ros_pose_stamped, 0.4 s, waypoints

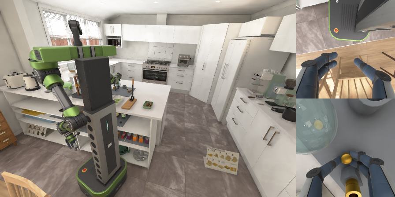R 459 -781 932, 0 0 -100, -100 7 0, 16, tips 0 -17 145, 12 18 147, -12 15 146. L 36 218 761, 0 0 -100, -100 0 0, 40, tips 0 29 145, 12 -28 146, -12 -28 146. Base. Camera -915 584 1675, 44 -78 -44, -86 -51 4
right_pose: {position: {x: 0.4588, y: -0.7810, z: 0.9319}, orientation: {x: 0.681, y: -0.732, z: 0.003, w: 0.001}}
right_gripper: {position: 0.0164}
right_thumb: {thumb_x: 0.0000, thumb_y: -0.0167, thumb_z: 0.1446}
right_index: {index_x: 0.0115, index_y: 0.0183, index_z: 0.1467}
right_middle: {middle_x: -0.0115, middle_y: 0.0153, middle_z: 0.1460}
left_pose: {position: {x: 0.0365, y: 0.2179, z: 0.7612}, orientation: {x: -0.708, y: 0.706, z: 0.002, w: 0.001}}
left_gripper: {position: 0.0396}
left_thumb: {thumb_x: 0.0000, thumb_y: 0.0288, thumb_z: 0.1450}
left_index: {index_x: 0.0115, index_y: -0.0279, index_z: 0.1464}
left_middle: {middle_x: -0.0115, middle_y: -0.0279, middle_z: 0.1464}
base: {forward: 0.0000, left: 0.0000, turn_left: 0.000}

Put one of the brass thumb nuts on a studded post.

right_pose: {position: {x: 0.4596, y: -0.7806, z: 0.9654}, orientation: {x: 0.681, y: -0.732, z: 0.003, w: 0.001}}
right_gripper: {position: 0.0016}
right_thumb: {thumb_x: 0.0000, thumb_y: 0.0041, thumb_z: 0.1354}
right_index: {index_x: 0.0115, index_y: -0.0017, index_z: 0.1397}
right_middle: {middle_x: -0.0115, middle_y: -0.0005, middle_z: 0.1391}
left_pose: {position: {x: 0.0365, y: 0.2180, z: 0.7612}, orientation: {x: -0.708, y: 0.706, z: 0.002, w: 0.001}}
left_gripper: {position: 0.0399}
left_thumb: {thumb_x: 0.0000, thumb_y: 0.0291, thumb_z: 0.1451}
left_index: {index_x: 0.0115, index_y: -0.0273, index_z: 0.1465}
left_middle: {middle_x: -0.0115, middle_y: -0.0273, middle_z: 0.1465}
base: {forward: 0.0001, left: 0.0000, turn_left: 0.000}
